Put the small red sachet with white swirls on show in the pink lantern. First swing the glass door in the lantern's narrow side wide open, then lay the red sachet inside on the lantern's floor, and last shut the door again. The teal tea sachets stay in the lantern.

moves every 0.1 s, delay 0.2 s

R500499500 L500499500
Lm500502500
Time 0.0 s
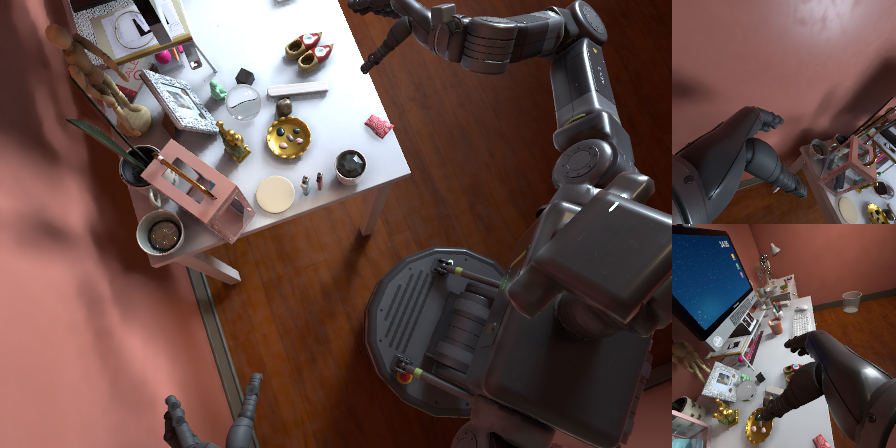C578 R512682370420559491485496599096t515488623i521606624m504606625r487607622l472604602e612699381 L459673226478557579596499527096t515512623i521394624m504394625r487393622l472396602e512694135

Li498500500m500519499r500511501l500502501
Li496500500m500544485r500542494l502524507
Li495500500m501555462r502564467l506554496
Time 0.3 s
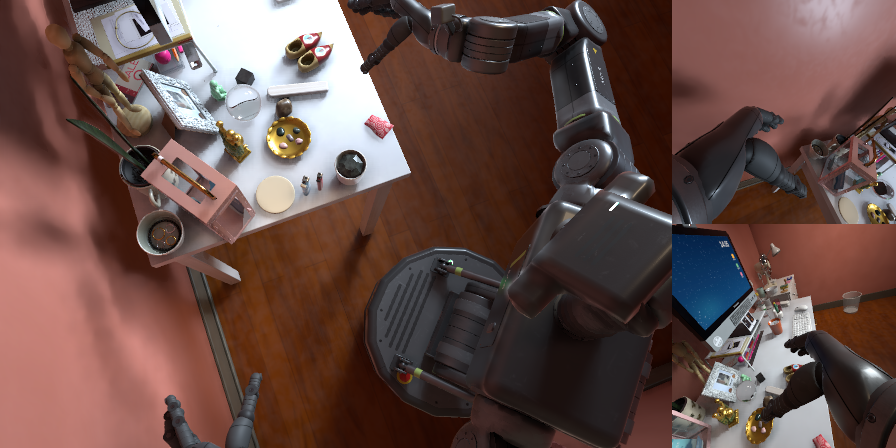C578 R512682370420559491485496599096t515488623i521606624m504606625r487607622l472604602e611699381 L459673226478557579596499527096t515512623i521394624m504395625r487393622l472396602e512694135

Lm502541456r503551448l507561468
Li498500500m502518469l505539455
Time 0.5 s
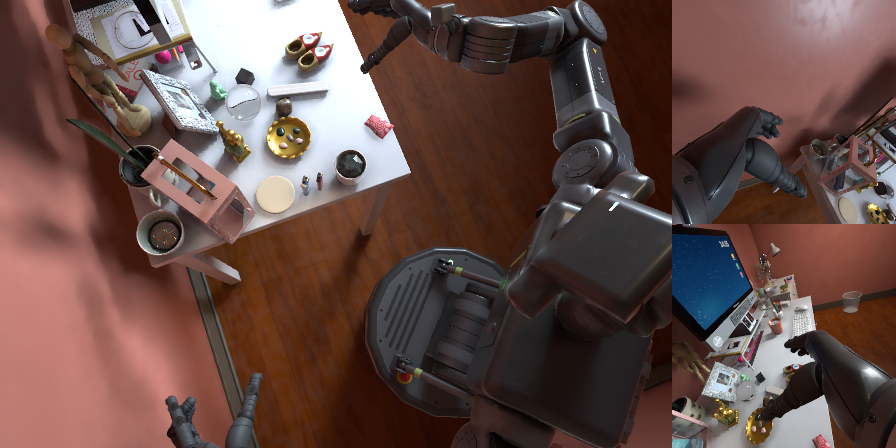C578 R512682370420559491485496599096t515488623i521606624m504606625r487607622l472604602e611699381 L459673226478557579596499527081t515512623i517394624m504438610r488437614l474423609e512694135

Lm501504487r501504479l501511465
Lm501501493l500499483
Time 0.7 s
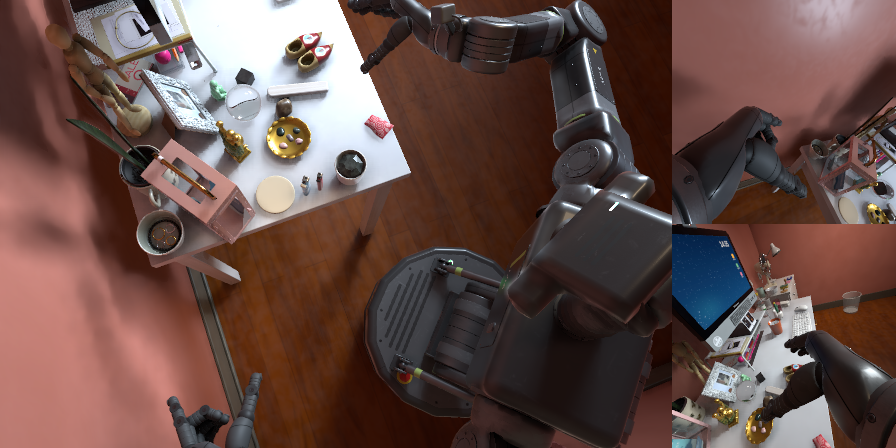C578 R512682370420559491485496599096t515488623i521606624m504606625r487607622l472604602e611699381 L459673226478557579596499527072t515512623i516396624m505454585r490460581l478458587e512694135

Li500501500r500499495
L499502506500499500500t500494501i500506501
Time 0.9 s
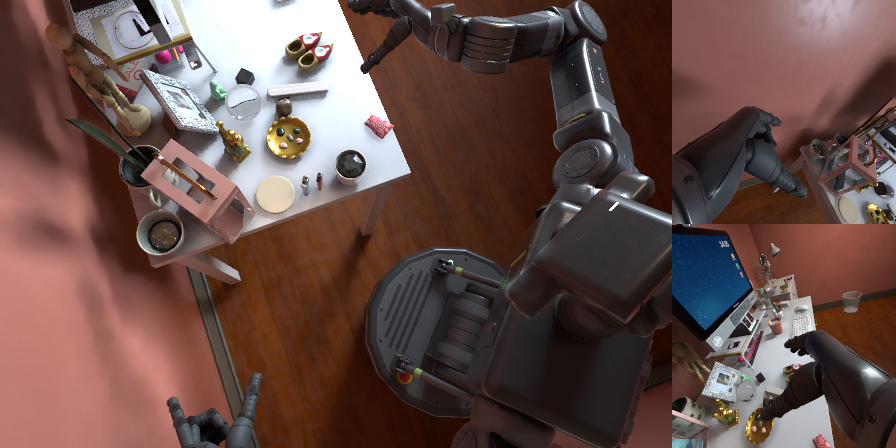C578 R512682370420559491485496599096t515488623i521606624m504606625r487607622l472604602e611699381 L459673226478557579596499527072t515512623i516395624m506456579r490461571l478461564e512694135

L498507515500498500500t500489501i500511501m500500499r500499497
L497510520500497500500t500488501i500515498e495471497
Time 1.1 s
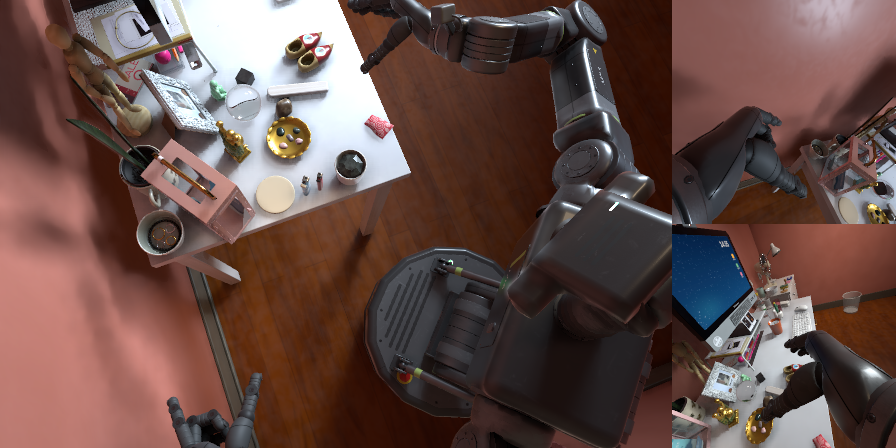C578 R512682370420559491485496599096t515488623i521606624m504606625r487607622l472604602e611699381 L459673227478557579596499527071t515512623i516396624m507456575r490460568l478461561e512694135

L496510520500497500500t500489499i499514492e487487505
L495509519501497501500t500489494i500513485e478511518
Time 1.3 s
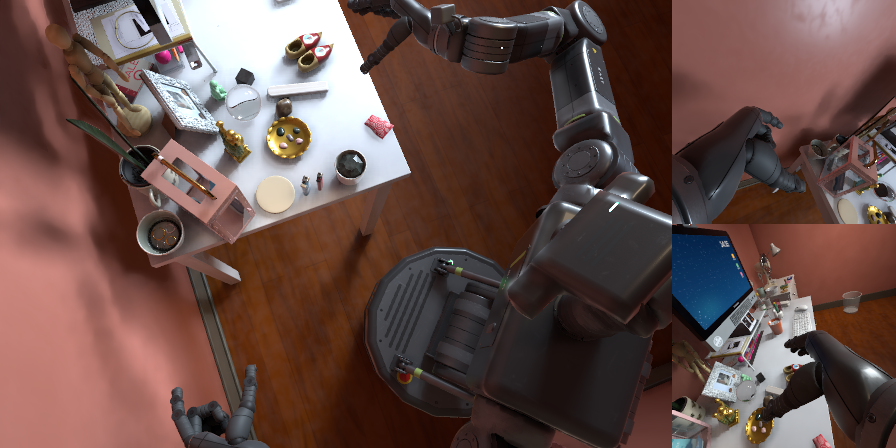C578 R512682370420559491485496599096t515488623i521606624m504606625r487607622l472604602e611699381 L458675230477557579596499529059t515504624i516404625m507456575r490459567l478461560e511690134

L495510520501497501500t500487485i501511485e474523524
L495513524500496500500t500489484i501510491
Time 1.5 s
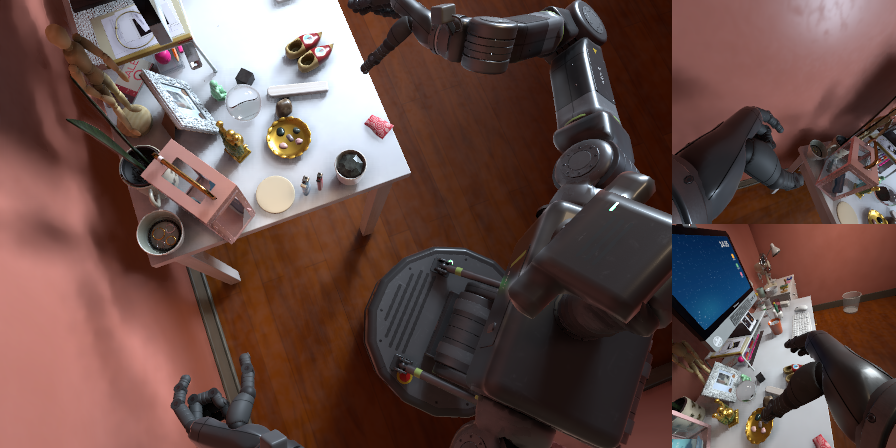C578 R512682370420559491485496599096t515488623i521606624m504606625r487607622l472604602e611699381 L457676234475557579595499531046t515497624i515415620m507456575r490460567l478461560e509686135

R501499500 L493518534500495500500t500492488i501510497
L493524544500493500500t501490495i501511500
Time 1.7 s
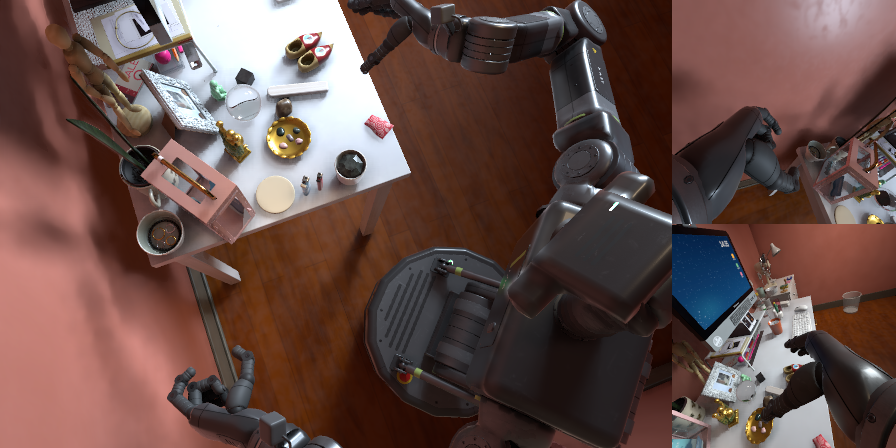C578 R512682370420559491485496599096t515488623i521606624m504606625r487607622l472604602e611699381 L456679238473556578594499533033t516488615i516422609m507456575r490460566l478461560e504690140

L495528547500491501500t502490498i501505500
L498528545500490501500t501493499i500501499
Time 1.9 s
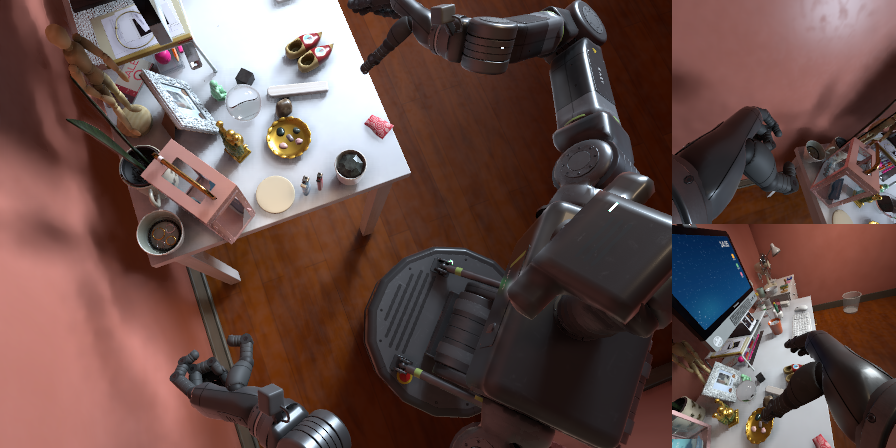C578 R512681370420559491485496599096t515488623i521606624m504606625r487607622l472604602e611699381 L454683245470556577593499536026t516483607i517429608m507456575r490460566l478461560e497697148

L501528541501490501500t500499499i500502498m500500498r500500498l501500498
L504528537501490501500t499503500i500502500m499500500r500500499l500500499
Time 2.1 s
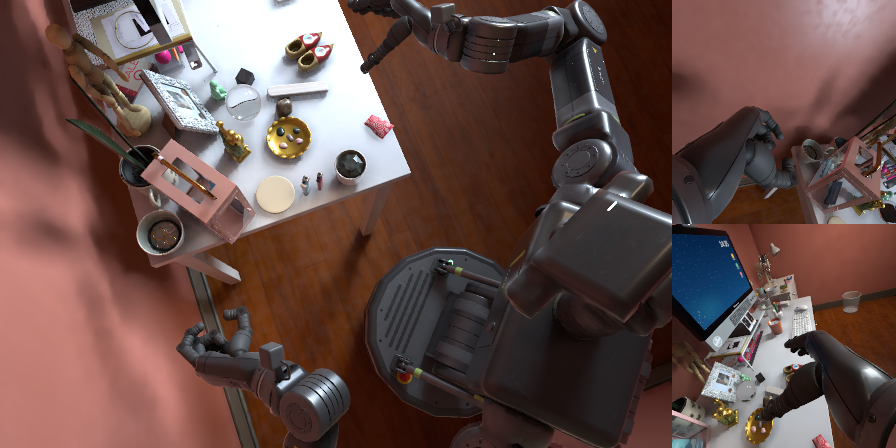C578 R512682371420559491485496599096t515488623i521606624m504606625r487607622l472604602e612699381 L453689255465556575591500542017t517476607i517433608m507456575r490460566l478461560e490704161

L507530535500489501500t500499500e495521549
L509530533500488500500t501497501m500500501r500500501l500500501e498519548
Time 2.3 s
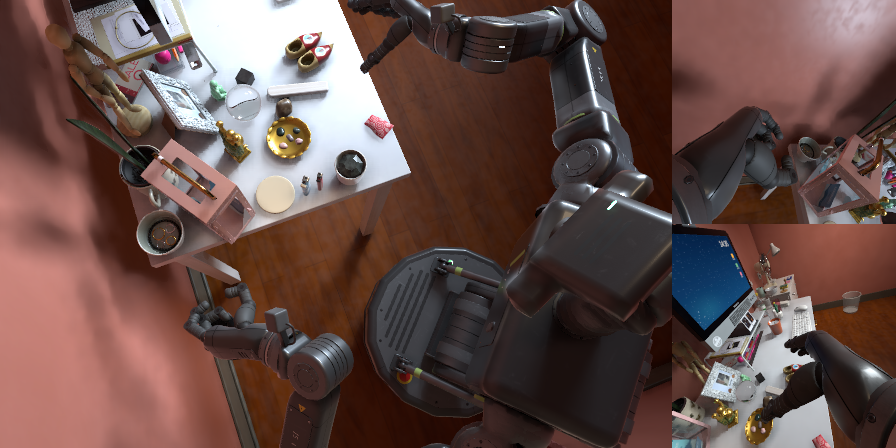C578 R512682371420559491485496599096t515488623i521606624m504606625r487607622l472604602e612699381 L453695263460555573588500548016t517476606i517433607m507456574r490460566l479461559e486710172

L510530533501488500500t501496500e501519548
L511531532501488501500t500499499i500502499e505519547
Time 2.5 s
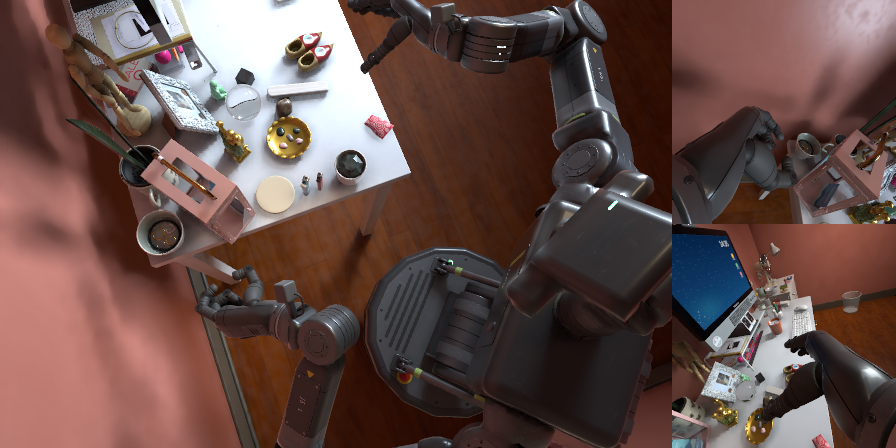C578 R512682371420559491485496599096t515488623i521606624m504606625r487607622l472604602e612699381 L454701270454555569584500555016t517476606i517434608m506457574r490460565l478461559e485714182

L511531532501487501500t500498499i501504499m500500497r500500498l500500498e509518546
L511531532501487501500t500499500i500501500m499500500r499500500l501500500e513518546
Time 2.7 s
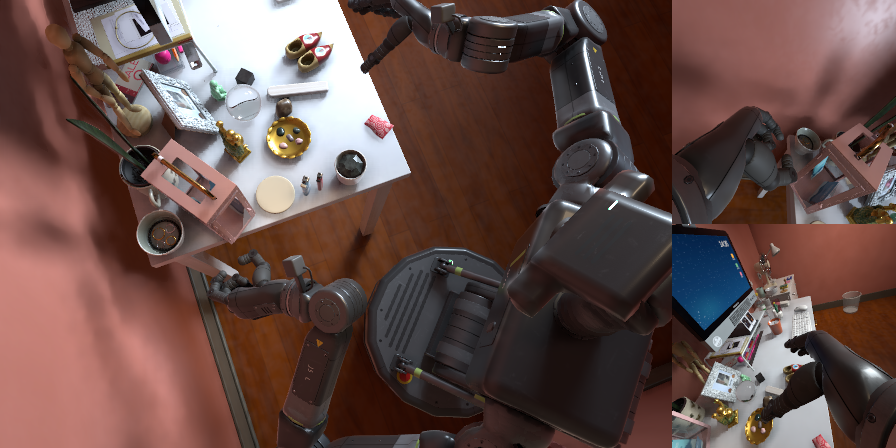C578 R512682371420559491485496599096t515488623i521606624m504606625r487607622l472604602e612699381 L455707277449555566579500562013t517474607i517434608m506457574r490460566l479461560e485718192

L511531532501488500500t500498500i500502500m500500499r500500499l500500499e524526547
L511531531500488500500t500499501i499498501m500500502r500500501l500500501e532530545
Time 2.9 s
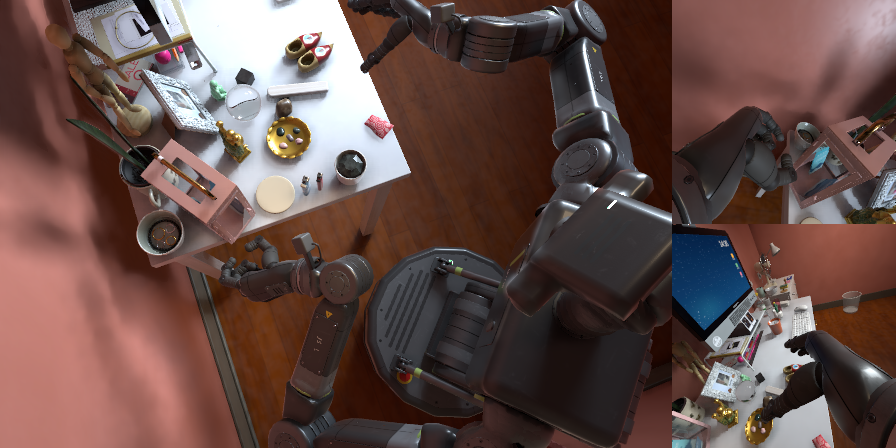C578 R512682371420559490485496599096t515488623i521606624m504606625r487607622l472604602e612699381 L457714283442554561573500569011t517473606i518436607m506456573r490460565l479461559e487722201

L511530530500489500500e533525542
L510526527501490501500e528516536
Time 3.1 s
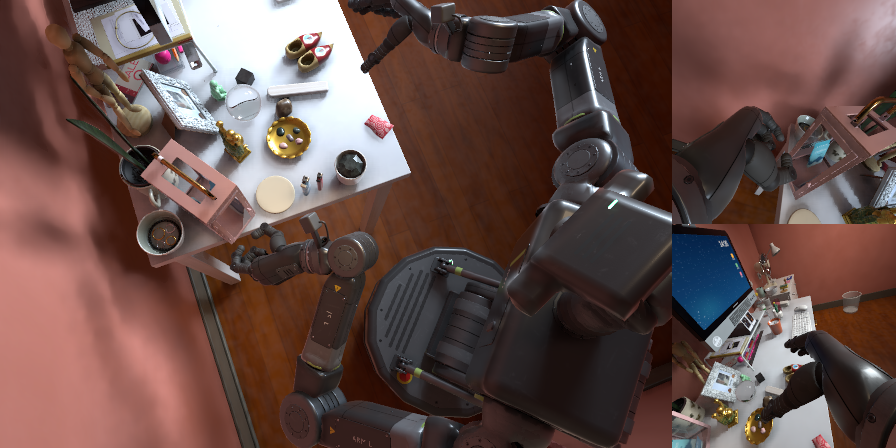C578 R512682371420559490485496599096t515488623i521606624m504606625r487607622l472604602e612699381 L459720290437554556567500574010t517472606i518436607m506457573r490460565l479461559e491726211

L507519520501492501500e521510527
L504513513501495500500e517507519
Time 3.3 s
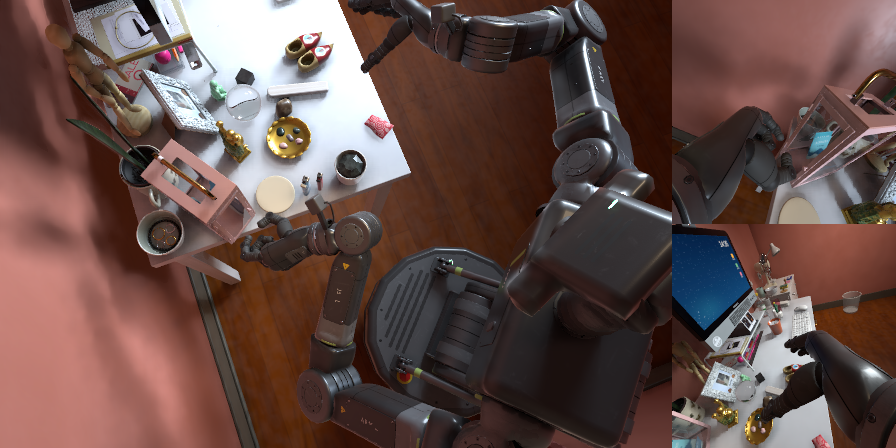C578 R512682371420559491485496599096t515488623i521606624m504606625r487607622l472604602e612699381 L461726296433554551561500579011t517471607i517435608m506457574r490460566l478461559e498732220

L502506505500498500500e510505509
hold
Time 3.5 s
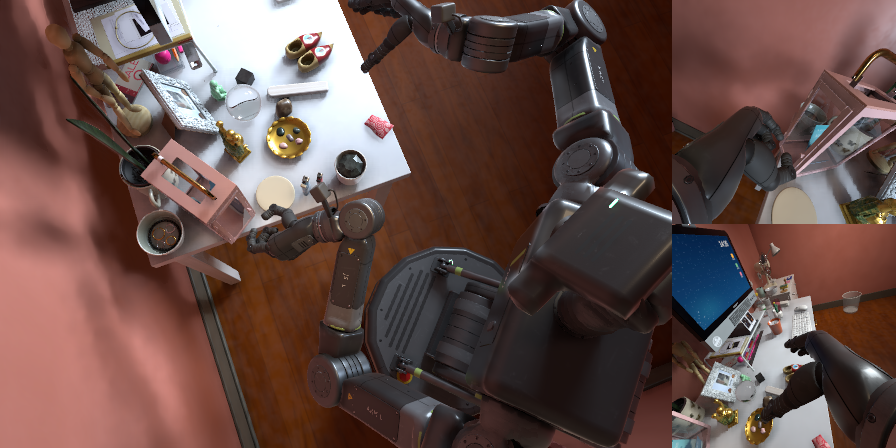C578 R512682371420559490485496599096t515488623i521606624m504606625r487607622l472604602e611699381 L462730300430553548556500583011t517471607i517434608m506457574r490460566l478461560e502734225

hold
hold
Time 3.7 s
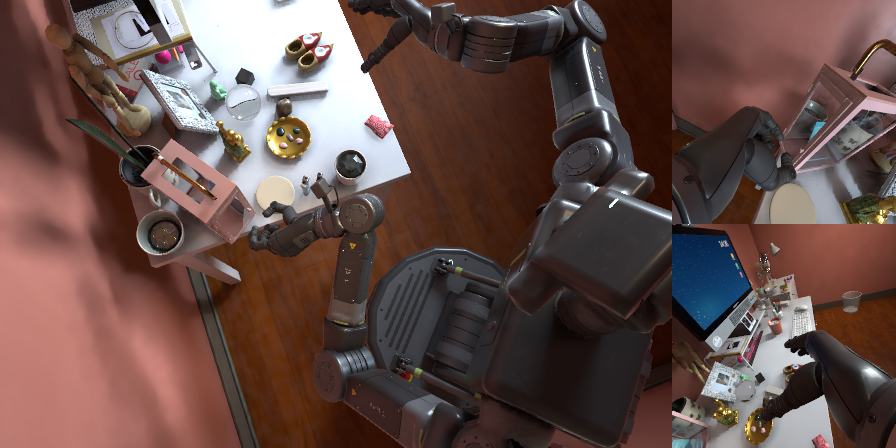C578 R512682371420559490485496599096t515488623i521606624m504606625r487607622l472604602e611699381 L462731301429553547556500583011t517471607i517434608m506457574r490460566l478461560e505735228

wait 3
L500498498
hold
hold
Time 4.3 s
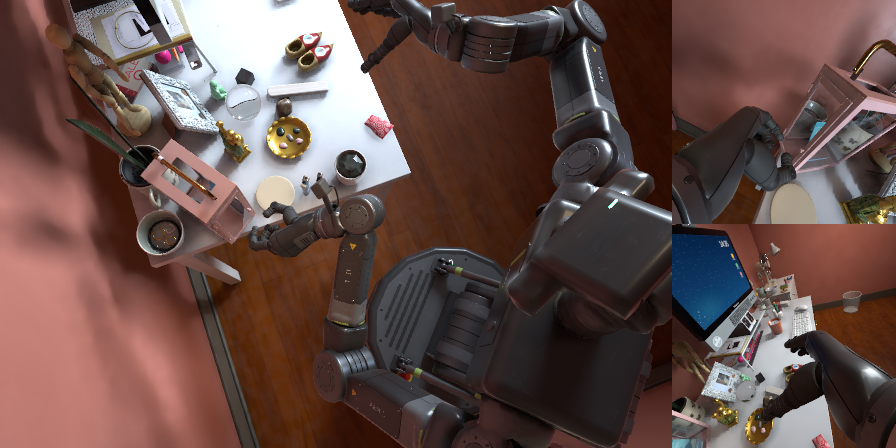C578 R512682371420559490485496599096t515488623i521606624m504606625r487607622l472604602e611699381 L462731301430553547556500583011t517471607i517434608m506457574r490460566l478461560e505735228

hold
L495500504501499500500e504501506
L490501510e505499510
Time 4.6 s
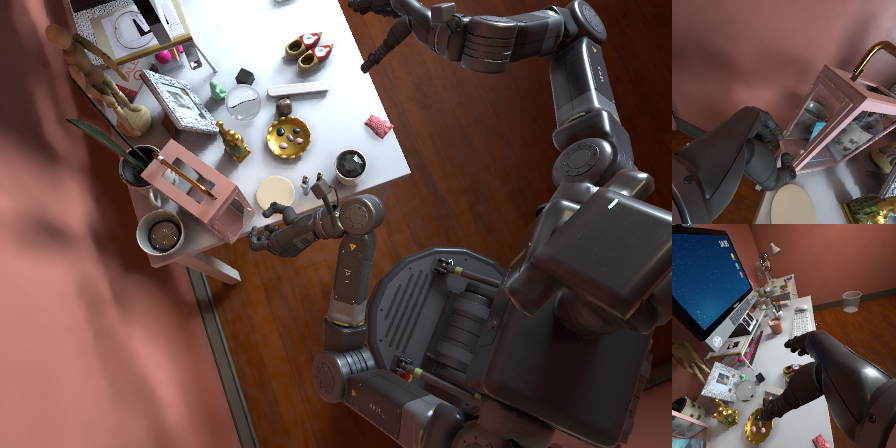C578 R512682371420559490485496599096t515488623i521606624m504606625r487607622l472604602e611699381 L462731300430553547556500583011t517471607i517434608m506457574r490460566l478461560e505735227

L489501511
L490500509
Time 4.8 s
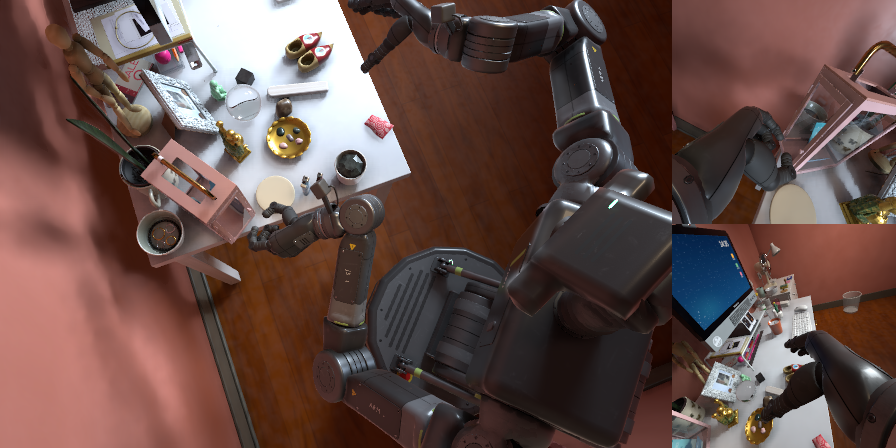C578 R512682371420559490485496599096t515488623i521606624m504606625r487607622l472604602e611699381 L462731301429553547555500583011t517471607i517434608m506457574r490460566l478461560e505735228

L492500506
L493499504
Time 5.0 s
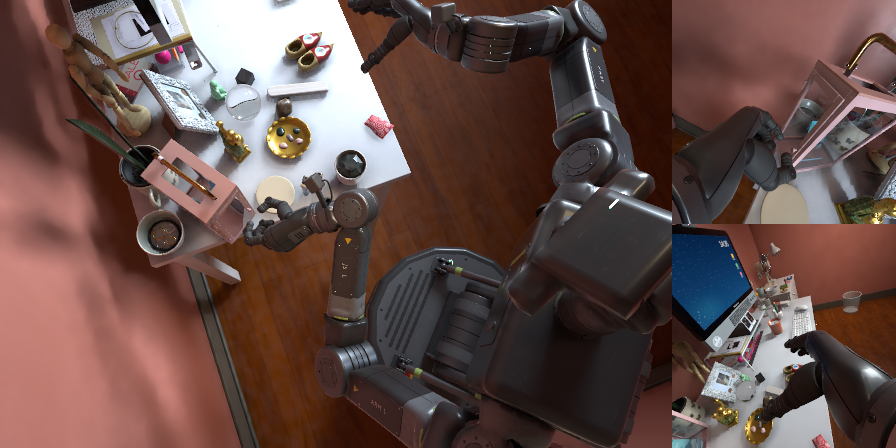C578 R512682371420559490485496599096t515488623i521606624m504606625r487607622l472604602e611699381 L459732304429553547555500584011t517471607i517434608m506457574r490460566l478461560e506735230

hold
L499499500
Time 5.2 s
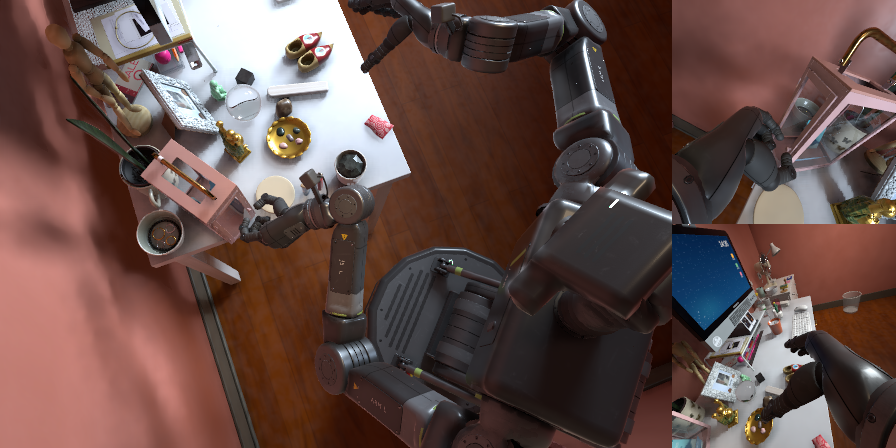C578 R512682371420559490485496599096t515488623i521606624m504606625r487607622l472604602e611699381 L457732305429553547555500584011t517471607i517434608m506457574r490460566l478461560e506734231

hold
Lt501495500i501506500
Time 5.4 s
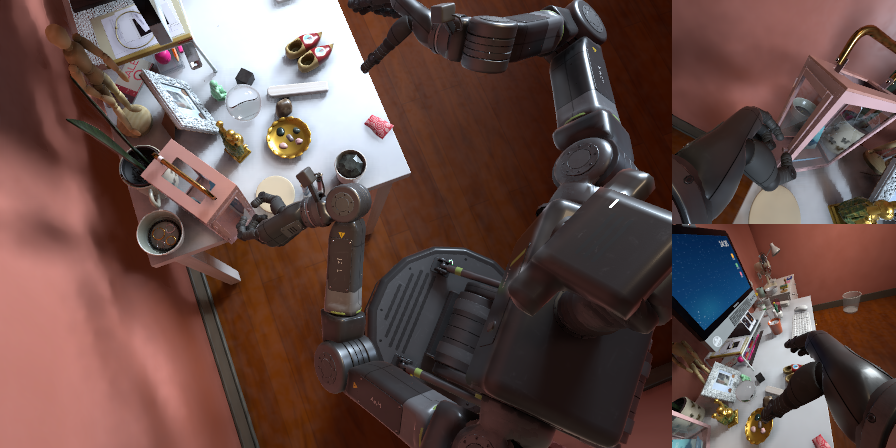C578 R512682371420559490485496599096t515488623i521606624m504606625r487607622l472604602e611699381 L456732306429553547555500584011t517471607i517434608m506457574r490460566l478461560e506734232

hold
hold
Lt500498500i501506500
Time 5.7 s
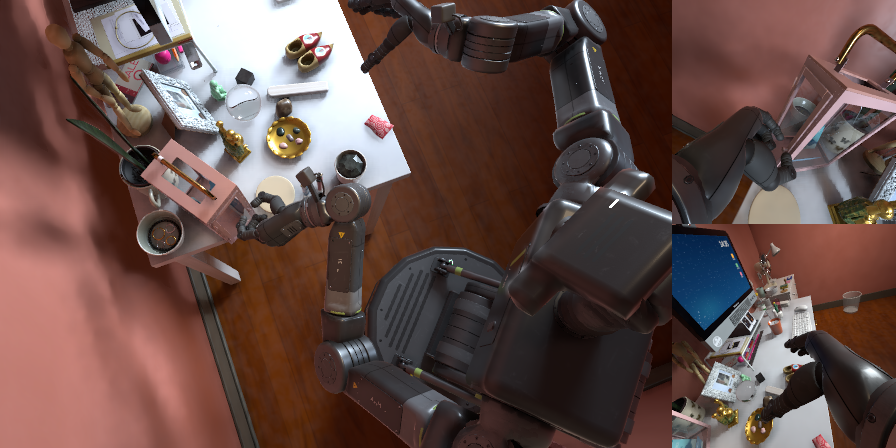C578 R512682371420559490485496599096t515488623i521606624m504606625r487607622l472604602e611699381 L456732306429553547555500584010t517471607i517435608m506457574r490460566l478461560e506734232

Li500506500
Lt499499500i500506500
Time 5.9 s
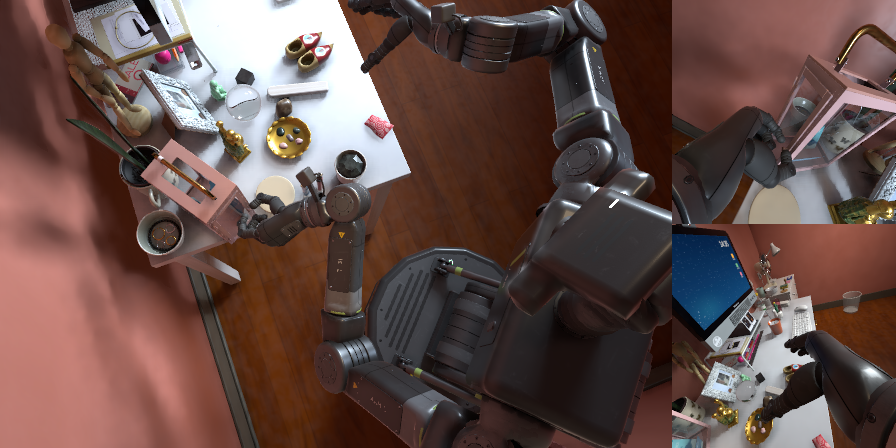C578 R512682371420559490485496599096t515488623i521606624m504606625r487607622l472604602e611699381 L456732306429553547555500583004t518467607i518440608m506457574r490460566l478461560e506734232

Lt500497499i501506499
Lt500497499
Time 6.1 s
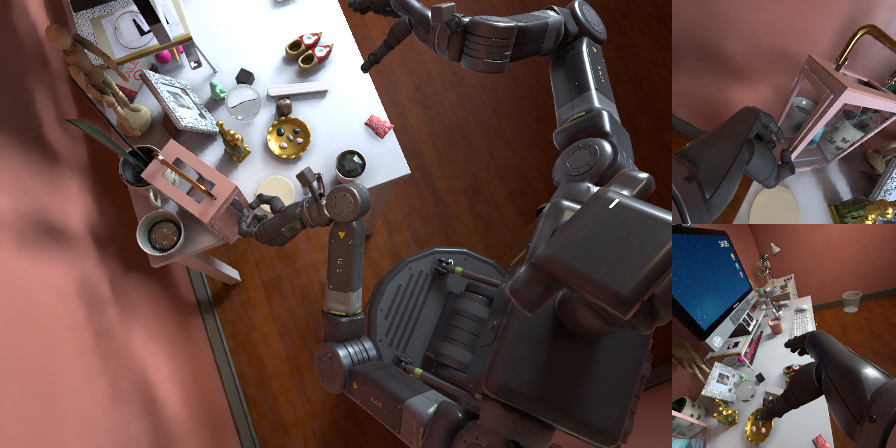C578 R512682371420559490485496599096t515488623i521606624m504606625r487607622l472604602e611699381 L456732306429553547555500584001t518466607i519443608m506457574r490460566l478461560e506734232

Lt500500499i500501499
Lt500499498i500502498m500500498r500500498l501500498
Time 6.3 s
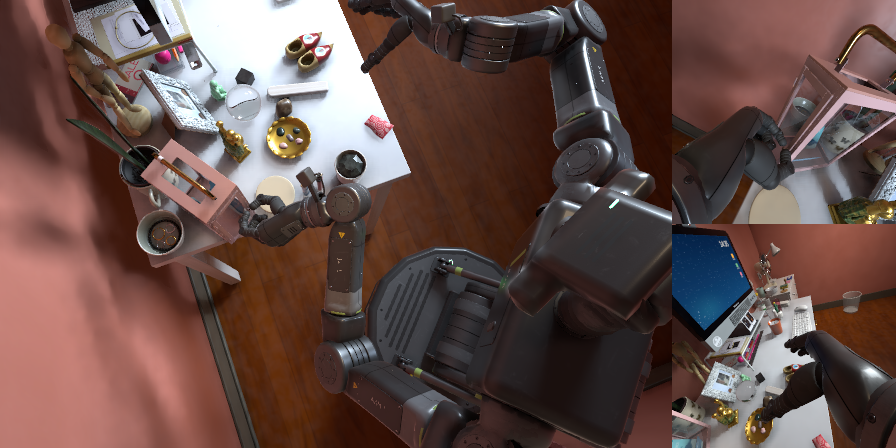C578 R512682371420559490485496599096t515488623i521606624m504606625r487607622l472604602e611699381 L456732306429553547555500583000t518465607i519446608m506457574r490460566l478461560e506734232

L501499498500502500500m500500497r500500497
L503498496500507500500t500498499i500503499m500500497l501500497
L505499493500512500500m500500497r500500497
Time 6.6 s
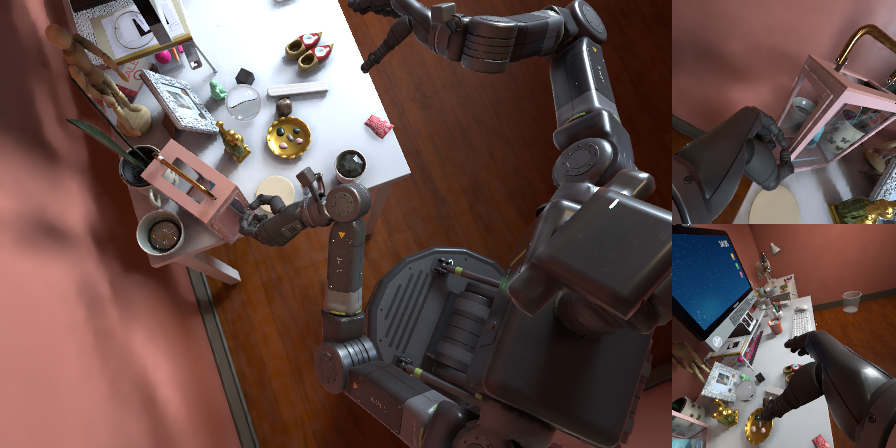C578 R512682371420559490485496599096t515488623i521606624m504606625r487607622l472604602e611699381 L456732306429553547555500583000t517465606i519447608m506457574r490460566l479461559e506734232

L506499491500515500500m500500497l500499498
L506499490500517500500r500499498e491504467
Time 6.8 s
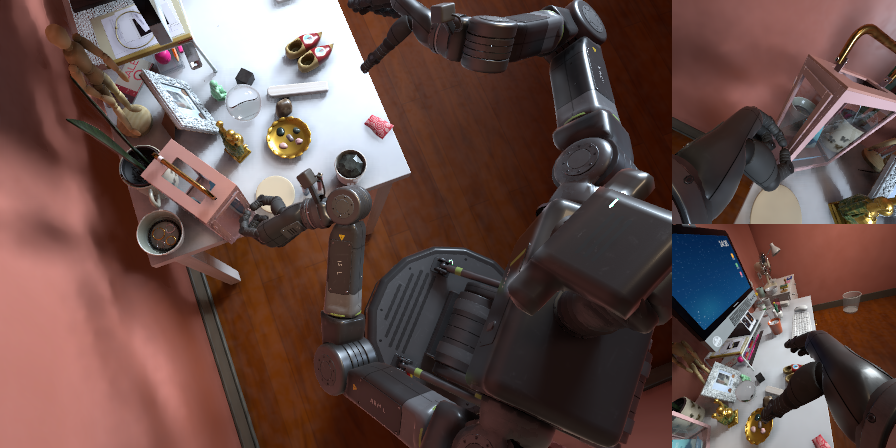C578 R512682371420559490485496599096t515488623i521606624m504606625r487607622l472604602e611699381 L457732306431553549558500581000t517465606i519447608m506457572r490460564l479461557e505734230

L505499490500518500500t500498499e490502463
L505499490500519500500m500500499l500500499e490501462
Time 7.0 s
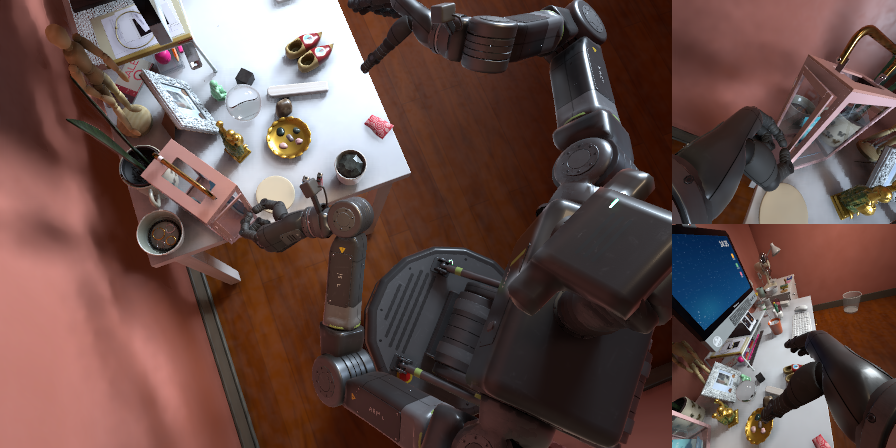C578 R512682371420559490485496599096t515488623i521606624m504606625r487607622l472604602e611699381 L458732304436553556566500575000t517465606i519448608m506456570r490460562l479460556e504736224

L504499489500518500500e492500462
L504499490501516500500e493498466
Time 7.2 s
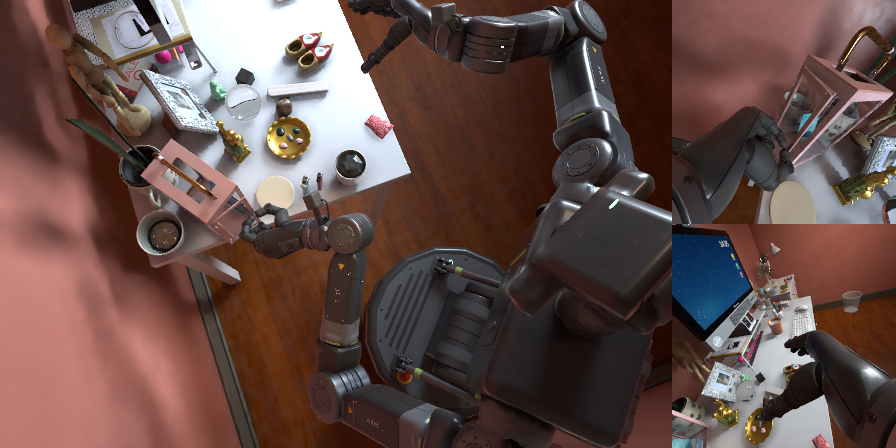C578 R512682371420559490485496599096t515488623i521606624m504606625r487607622l472604602e612699381 L460732303446553565577500564000t517465606i519448608m506456569r490459561l479460555e501736213

L503499492501513500500
L502499495500508500500
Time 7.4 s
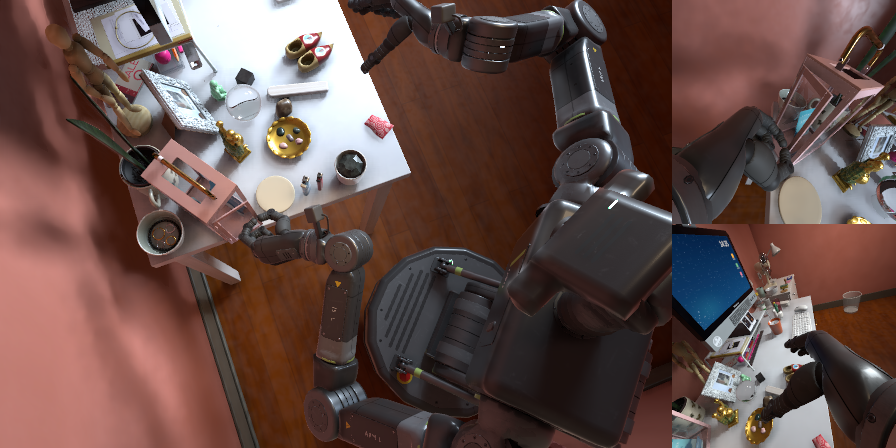C578 R512682371420559490485496599096t515488623i521606624m504606625r487607622l472604602e611699381 L461732301453553570583500556000t517465606i519448608m506456568r490459561l479460555e501736209

L501499497500504501500
hold
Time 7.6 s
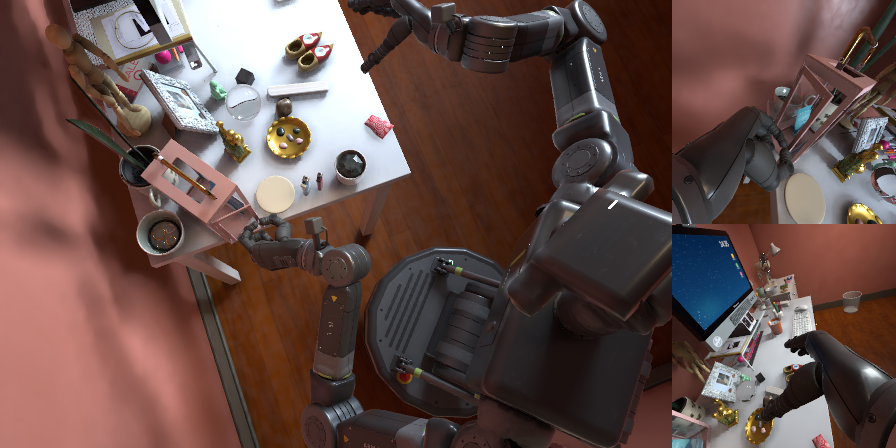C578 R512682371420559490485496599096t515488623i521606624m504606625r487607622l472604602e611699381 L461732300460553575588499548000t517465606i519448608m506456568r490459561l479460555e499736203

L501499499500500500500
hold
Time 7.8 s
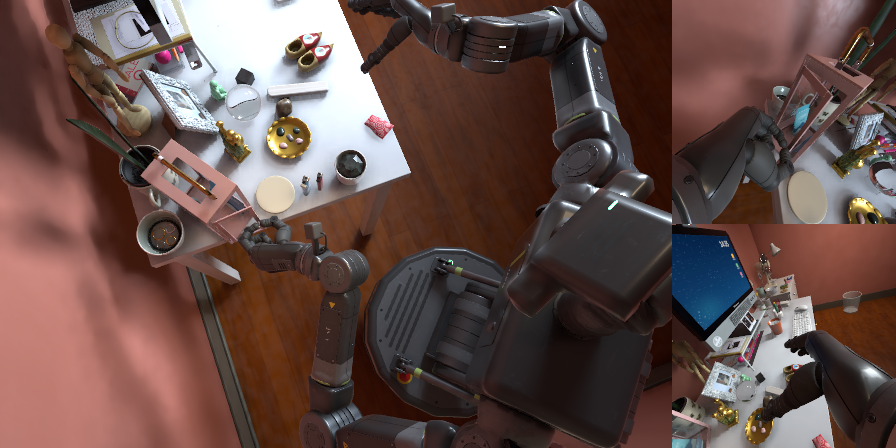C578 R512682371420559490485496599096t515488623i521606624m504606625r487607622l472604602e612699381 L462732299462553576589500545000t517465606i519448608m506456568r490459561l479460555e499735201

hold
Li500501499
